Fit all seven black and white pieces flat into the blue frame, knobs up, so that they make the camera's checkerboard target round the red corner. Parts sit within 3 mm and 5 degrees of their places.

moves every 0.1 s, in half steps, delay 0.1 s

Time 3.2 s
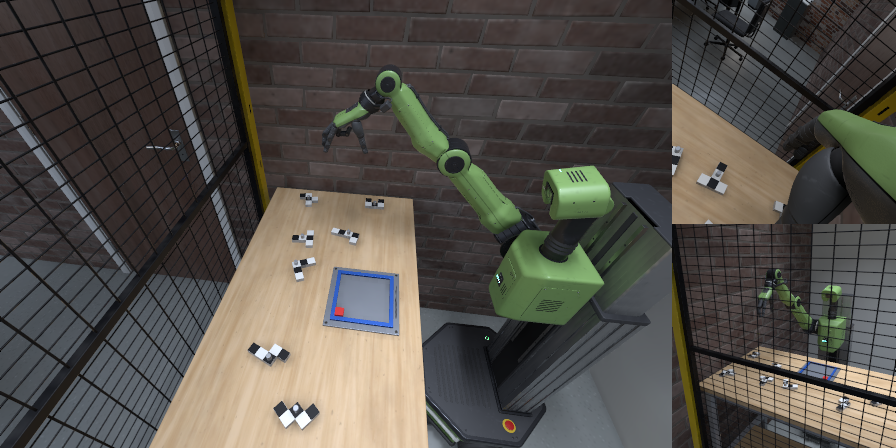C542 R504611460499600500401499512096t515488623i524605624m506606625r490540566e582612448

R498452500e500454500
R498450498e502454500
R498450498e502454500
R498450500e502454500
R498452500e500456500
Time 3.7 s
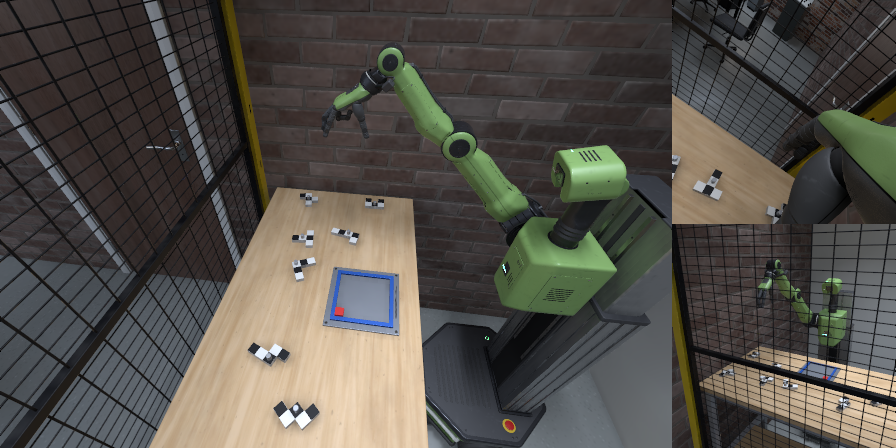C542 R504599459499600500401499512096t515488623i524605624m506606625r490540566e582599448

R498452500e500456500
R496454501e500456500
R498454500e500454500
R498452500e502454500
R498452500e500456500
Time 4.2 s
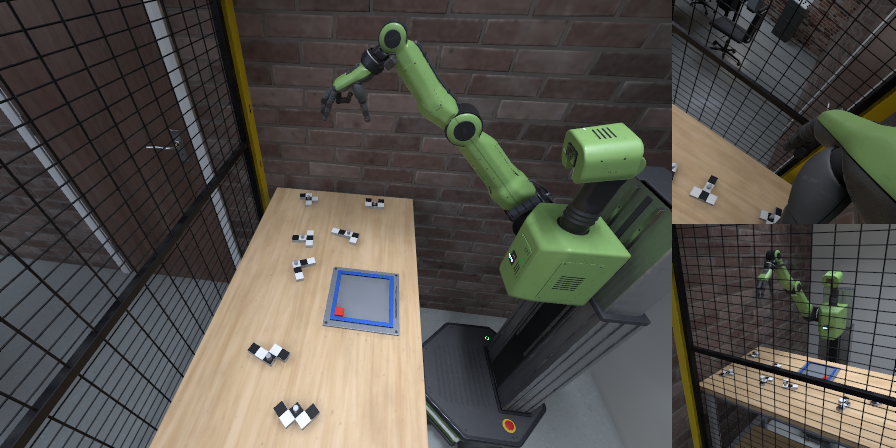C542 R504587460499600500401499512096t515488623i524605624m506606625r490540566e582587448

R498452500e500456500
R498450500e502454500
R498452500e502454500
R498452500e502454500
R498452498e500456500
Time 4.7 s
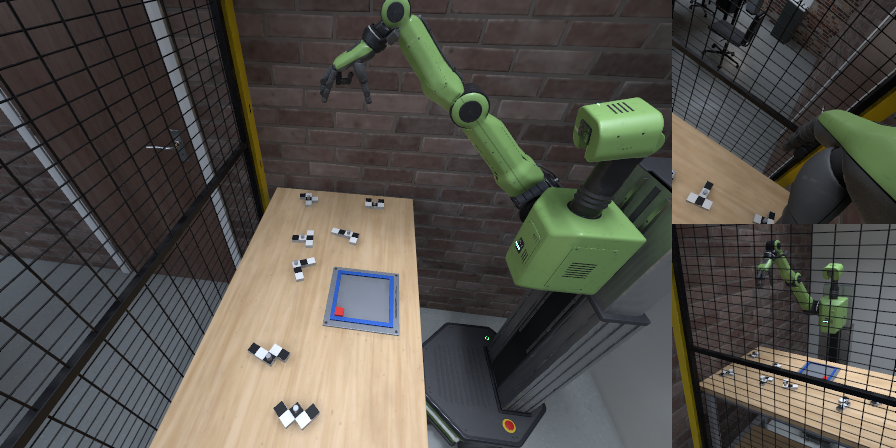C542 R504573460499600500401499512096t515488623i524605624m506606625r490540566e582574448

R498452498e500456500
R498456498e500456500
R498460500e496460501
R498468500e492468502
R498476500e496478501
